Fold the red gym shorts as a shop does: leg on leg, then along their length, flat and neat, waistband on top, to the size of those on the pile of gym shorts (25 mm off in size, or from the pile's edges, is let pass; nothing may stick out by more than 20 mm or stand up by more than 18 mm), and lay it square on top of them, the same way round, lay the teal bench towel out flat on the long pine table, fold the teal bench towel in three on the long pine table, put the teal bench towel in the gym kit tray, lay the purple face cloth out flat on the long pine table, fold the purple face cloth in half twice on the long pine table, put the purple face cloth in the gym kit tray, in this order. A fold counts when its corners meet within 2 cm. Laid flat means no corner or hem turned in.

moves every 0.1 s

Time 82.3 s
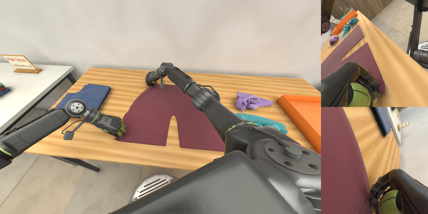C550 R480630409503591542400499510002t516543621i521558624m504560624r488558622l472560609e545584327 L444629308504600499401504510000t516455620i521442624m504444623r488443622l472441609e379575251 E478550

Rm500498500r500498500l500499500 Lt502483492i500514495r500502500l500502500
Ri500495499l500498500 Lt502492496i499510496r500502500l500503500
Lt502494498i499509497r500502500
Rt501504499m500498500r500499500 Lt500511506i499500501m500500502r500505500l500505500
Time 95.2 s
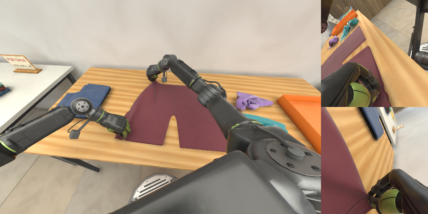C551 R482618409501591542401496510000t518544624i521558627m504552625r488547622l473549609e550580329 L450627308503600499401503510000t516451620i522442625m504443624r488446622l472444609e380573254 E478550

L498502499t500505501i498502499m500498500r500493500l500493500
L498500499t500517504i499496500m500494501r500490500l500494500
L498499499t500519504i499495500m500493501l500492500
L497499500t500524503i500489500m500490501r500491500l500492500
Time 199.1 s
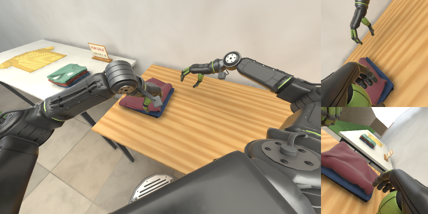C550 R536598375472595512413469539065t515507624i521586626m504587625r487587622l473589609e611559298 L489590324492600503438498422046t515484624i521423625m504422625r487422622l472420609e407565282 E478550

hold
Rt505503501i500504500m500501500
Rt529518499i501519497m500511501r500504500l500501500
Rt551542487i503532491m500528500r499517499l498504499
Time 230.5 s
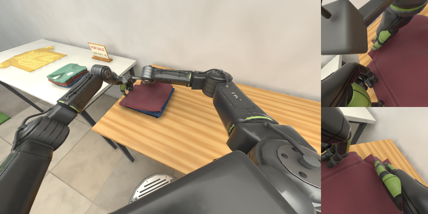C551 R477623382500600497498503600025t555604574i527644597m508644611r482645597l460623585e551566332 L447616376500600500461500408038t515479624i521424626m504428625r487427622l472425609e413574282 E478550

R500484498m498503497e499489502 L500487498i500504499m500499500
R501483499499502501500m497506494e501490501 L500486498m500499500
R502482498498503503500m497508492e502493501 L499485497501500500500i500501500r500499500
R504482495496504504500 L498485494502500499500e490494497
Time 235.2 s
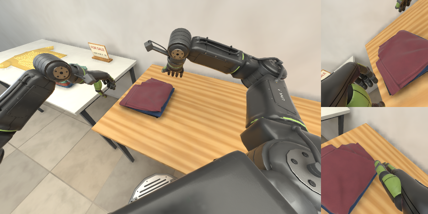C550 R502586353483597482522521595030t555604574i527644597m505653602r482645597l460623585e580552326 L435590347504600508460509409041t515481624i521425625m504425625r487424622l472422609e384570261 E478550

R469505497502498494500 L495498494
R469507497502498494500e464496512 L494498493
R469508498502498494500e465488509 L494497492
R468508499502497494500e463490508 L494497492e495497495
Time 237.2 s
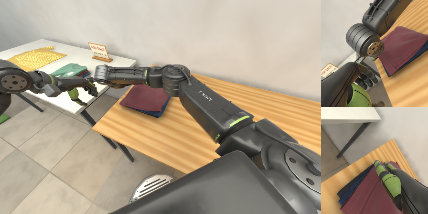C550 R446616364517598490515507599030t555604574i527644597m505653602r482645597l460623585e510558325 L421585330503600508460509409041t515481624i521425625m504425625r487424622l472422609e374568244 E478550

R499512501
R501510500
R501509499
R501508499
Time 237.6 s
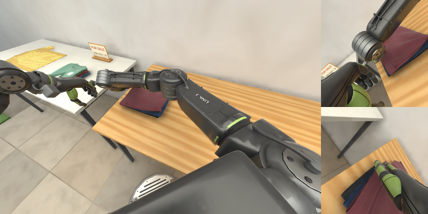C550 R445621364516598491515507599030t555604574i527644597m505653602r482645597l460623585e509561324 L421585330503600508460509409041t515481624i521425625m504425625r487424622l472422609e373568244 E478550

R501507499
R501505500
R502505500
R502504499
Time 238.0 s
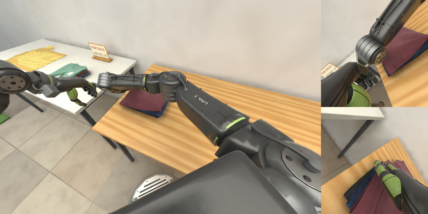C550 R445624364516598491515507599030t555604574i527644597m504653602r482645597l460623585e509562323 L421585330503600508460509409041t515481624i521425625m504425625r487424622l472422609e374568244 E478550

R502503499
R501502499
hold
hold
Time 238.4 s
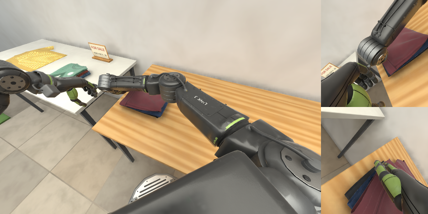C550 R445625364516598491515506599030t555604574i527644597m504654601r482645597l460623585e508563323 L421585330503600508460509409041t515481624i521425625m504425625r487424622l472422609e374568244 E478550

hold
Rm501499501
Rm501498501
L502499500
hold
Rm501498502 L502499500
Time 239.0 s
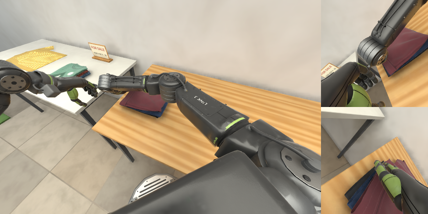C550 R445625364516598491515506599030t555604574i527644597m504654600r482645597l460623585e508563323 L421585330503600508460509409041t515481624i521425625m504425625r487424622l472422609e374568244 E478550

Rm501498503
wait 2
R502500500m501498503
R502501501
R503501502
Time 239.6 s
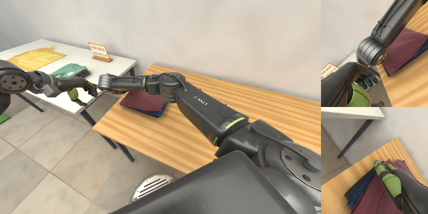C550 R445626365516598492515506599030t555604574i527644597m504654601r482645597l460623585e508563323 L421585330503600508460509409041t515481624i521425625m504425625r487424622l472422609e374568244 E478550

R503501502m501497503
R504501503
R504501504
R504501504
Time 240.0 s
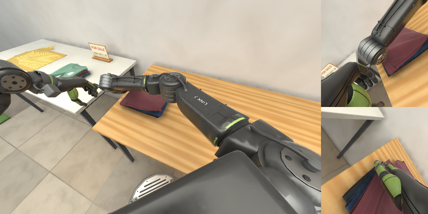C550 R446626366516598492515505599030t555604574i527644597m505653602r482645597l460623585e509563324 L421585330503600508460509409041t515481624i521425625m504425625r487424622l472422609e374568244 E478550

R504501504
R505501504m500499502
R505501504
R505501504
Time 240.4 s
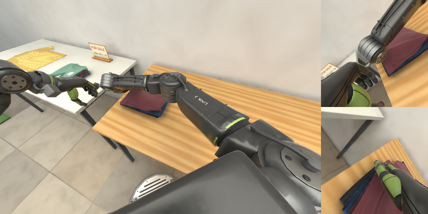C550 R447626368516598492515505599030t555604574i527644597m505654602r482645597l460623585e509563324 L421585330503600508460509409041t515481624i521425625m504425625r487424622l472422609e374568244 E478550

R504500504
R504500504
R504500503
hold
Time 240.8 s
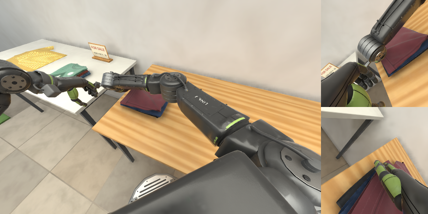C550 R447626369516598492515506599030t555604574i527644597m505653602r482645597l460623585e509563324 L421585330503600508460509409041t515481624i521425625m504425625r487424622l472422609e374568244 E478550

Rm499498502
hold
Rm499498501
hold
R502496500i500499501
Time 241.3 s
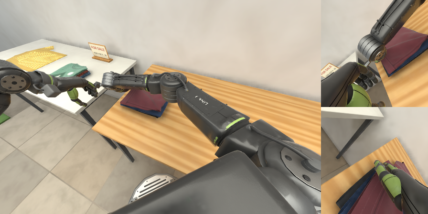C550 R448626369516598492515506599030t555604574i527644597m505653601r482645597l460623585e510563324 L421585330503600508460509409041t515481624i521425625m504425625r487424622l472422609e374568244 E478550

R502491499
R502487499
R502486499m500501500
R501486499i500501499
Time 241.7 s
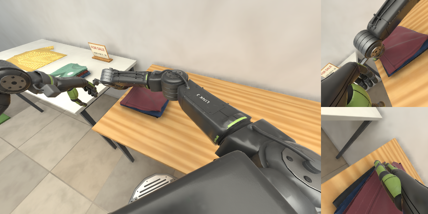C550 R448621369516598491515507599029t555604574i527643597m504653603r482645597l460623585e510561324 L421585330503600508460509409041t515481624i521425625m504425625r487424622l472422609e374568244 E478550

R501487499m500501499
R501488499
R501489499500499500500
R502491499501497501500
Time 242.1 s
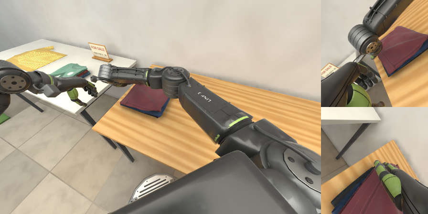C550 R448617369516598491514507599030t555604574i527644596m504653602r482645597l460623585e511559325 L421585330503600508460509409041t515481624i521425625m504425625r487424622l472422609e374568244 E478550

R504493498503494502500
R508494496504491503500
R513495493504489503500
R518495491505489503500
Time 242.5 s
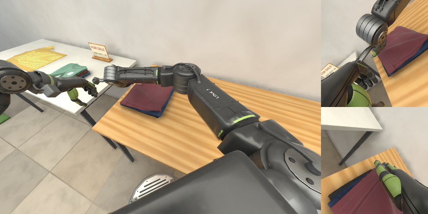C550 R451614367513599499500501600030t555604574i527644596m504653602r482645597l460623585e520558329 L421585330503600508460509409041t515481624i521425625m504425625r487424622l472422609e374568244 E478550

R522496488505488503500
R526496486505488503500
R529497485505488503500e544496507
R531497484504487503500e546496504
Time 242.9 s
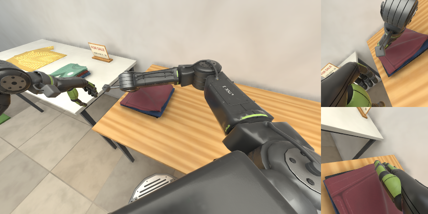C550 R462613362507599510482492598030t555604574i527644596m504653602r482645597l460623585e538557333 L421586330503600508460509409041t515481624i521425625m504425625r487424622l472422609e373568244 E478550

R533497483504487503500e548497502
R534498483505487504500e548500498
R533499483505487503500e548501495
R530497485505487504500e546498492
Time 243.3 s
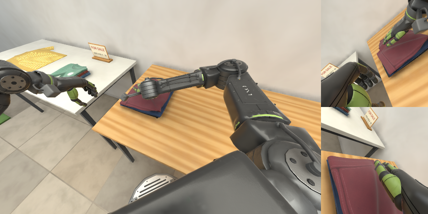C550 R475612356499598518464483592030t555604574i527644596m504653602r482645597l460623585e559556333 L421585330503600508460509409041t515481624i521425625m504425625r487424622l472422609e373568244 E478550

R528501485505487503500
R527501486504487504500
R526502486503487504500
R527504486503487504500
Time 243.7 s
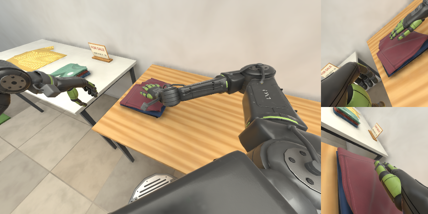C550 R486613350489597523448474581030t555604574i527644596m504653602r482645597l460623585e579557327 L421585330503600508460509409041t515481624i521425625m504425625r487424622l472422609e373568244 E478550

R528505485503487505500
R528507484503488505500
R527509485503488504500
R525510487503488504500
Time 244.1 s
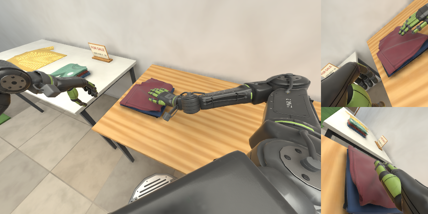C550 R497616344478594525436467569030t555604574i527644596m504653602r482645597l460623585e597559315 L421585330503600508460509409041t515481624i521425625m504425625r487424622l472422609e373568244 E478550

R524510488502488505500
R521510488502488505500
R519510490503488504500
R515511492503488504500
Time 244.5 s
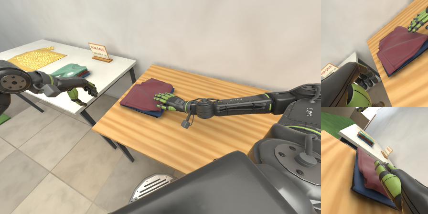C550 R506621340468592524427460555030t555604574i527644596m504653602r482645597l460623585e609559302 L421585330503600508460509409041t515481624i521425625m504425625r487424622l472422609e373568244 E478550

R511511494503488504500
R507510496502490504500
R505510497502492503500
R502510498
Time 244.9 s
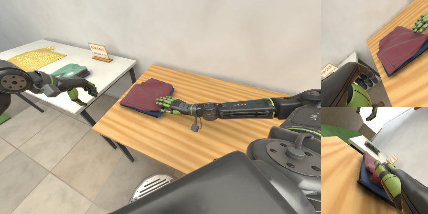C550 R508626338460589522422454543030t555604574i527644596m504653602r482645597l460623585e612560298 L421585330503600508460509409041t515481624i521425625m504425625r487424622l472422609e373568244 E478550

R500510499
R499509499500500500500
R500510499
R500510500
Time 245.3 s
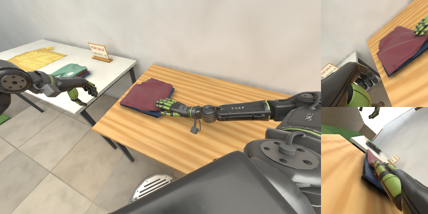C550 R508631338460589522422454543030t555604574i527644596m504653602r482645597l460623585e612563298 L421585330503600508460509409041t515481624i521425625m504425625r487424622l472422609e373568244 E478550

R500510499
R500509499
R500509499
R500509499
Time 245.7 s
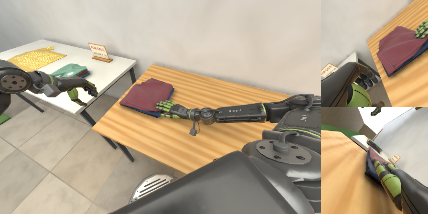C550 R508635338460589522422454543030t555604574i527644596m504653601r482645597l460623585e611566298 L421585330503600508460509409041t515481624i521425625m504425625r487424622l472422609e373568244 E478550

R500509499
R501509499i500499501
R501509499
R500506499i500498502m500499502r500498502
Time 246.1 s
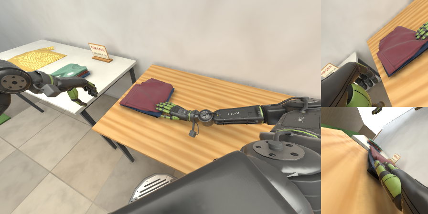C550 R508638339459588523423453542032t555604574i527645594m504655599r482646596l460623585e610569298 L421585330503600508460509409041t515481624i521425625m504425625r487424622l472422609e373568245 E478550

Rm500498503
Ri500497504m500497504r500498502
R502503499m501496504r500498502
Ri500496504m501496505
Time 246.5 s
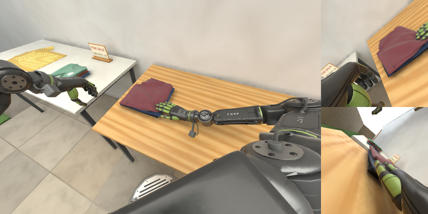C550 R508638339459588523423453542031t555604574i527645595m504655600r482645597l460623585e610569298 L421585330503600508460509409041t515481624i521425625m504425625r487424622l472422609e373568245 E478550

Ri499496504r500498502
Ri499496504
R502505499m500496505
R502506499i499496505
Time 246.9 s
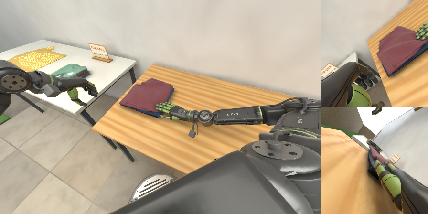C550 R508638339458588523423452542031t555604574i527644596m504655601r482645597l460623585e610570298 L421585330503600508460509409041t515481624i521425625m504425625r487424622l472422609e373568245 E478550

Rm500495505
hold
Rm501495505r500499502
hold
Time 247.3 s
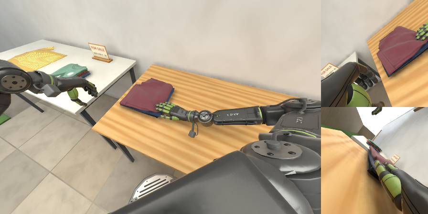C550 R507638339458588524423452542030t555604574i527644596m504654601r482645598l460623585e610570298 L421585330503600508460509409041t515481624i521425625m504425625r487424622l472422609e373568245 E478550

hold
Rm501495506r500499501
Ri499496505
hold
Ri499495505m501494506
R503506499498499497500
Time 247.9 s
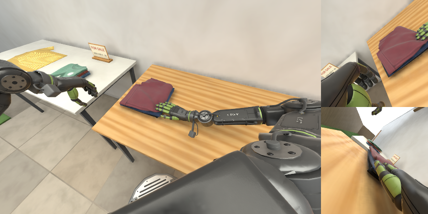C550 R507638339458588524423452542030t555604574i527643597m504654602r482644598l460623585e610570298 L421585330503600508460509409041t515481624i521425625m504425625r487424622l472422609e373568245 E478550

hold
hold
R503500499498499498500
R503493499498498498500i500496505r501500500
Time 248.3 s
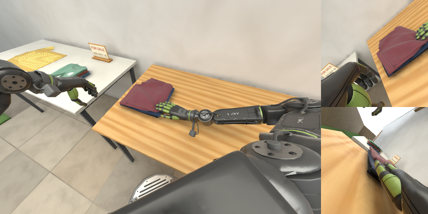C550 R508637339458588522422452541029t555604574i526642598m504652603r482644598l460623585e610569298 L421585330503600508460509409041t515481624i521425625m504425625r487424622l472422609e373568245 E478550

R503488500499497498500
R503485500499497498500
R503484501499496499500m501499502
R503485503500496500500i500502497m501500500r499500499
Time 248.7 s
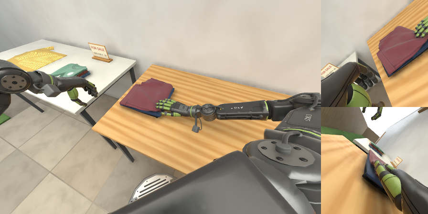C550 R509631339458589519420454538026t555604574i527640601m505649607r483644598l460623585e612564298 L421585330503600508460509409041t515481624i521425625m504425625r487424622l472422609e373568244 E478550

R503491505500497500500i500503496m500503496
R504495509500498499500i500503496m499504495
R507497516i500502498 L500499499
R510498522
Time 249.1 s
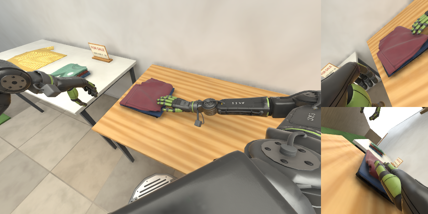C550 R511629345459589518418455535029t555604574i527643597m505653602r482644597l460623585e612563298 L421585330503600508460509409041t515481624i521425625m504425625r487424622l472422609e373568244 E478550

R512499526
R513499528e498512499
R511498525e498510500
R509500518500500500500e498507501
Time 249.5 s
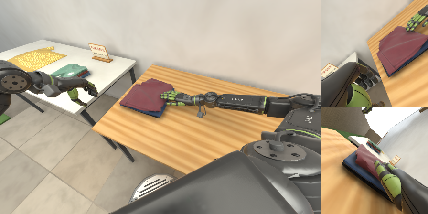C550 R516629356459589518418455536030t555604574i527643597m504653602r482644597l460623585e611566298 L421585330503600508460509409041t515481624i521425625m504425625r487424622l472422609e373568244 E478550

R505500511e498503502
R503504505e498503502
R501507503
R501510502
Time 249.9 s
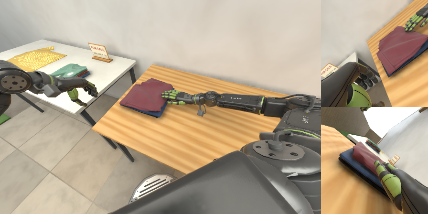C550 R517632359458589518418455535030t555604574i527643597m504653602r482644597l460623585e610568299 L421585330503600508460509409041t515481624i521425625m504425625r487424622l472422609e373568244 E478550

R501512501
R500513500
R500512500
R500510500
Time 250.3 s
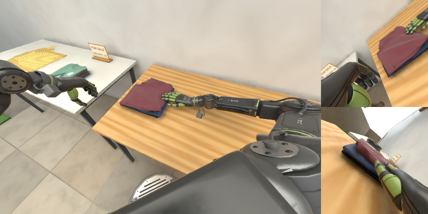C550 R517638360458589518418454536030t555604574i527643597m504653601r482644597l460623585e609572299 L421585330503600508460509409041t515481624i521425625m504425625r487424622l472422609e373568244 E478550

R500506499
hold
hold
R500502499m500498503r501500501
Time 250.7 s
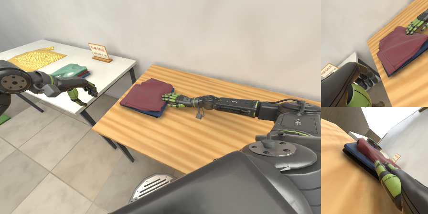C550 R517638360458589518419454535031t555604574i527644596m505655600r482645597l460623585e608573299 L421585330503600508460509409041t515481624i521425625m504425625r487424622l472422609e373568244 E478550

R500503499
R500503499
Rm499497504
Ri500498502m499496504
